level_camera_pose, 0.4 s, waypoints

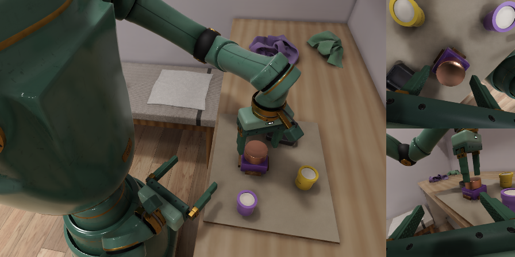R -22 526 329, 64 0 77, 77 0 -64, 110. L 142 512 399, -1 100 0, -98 -1 -21, 79. Base. Camera 601, -3 74 67, 100 4 0
R494631332564500577577500436110 L535628350499600500402499479079 B500500500

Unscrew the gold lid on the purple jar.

L535634350500600500400500503079
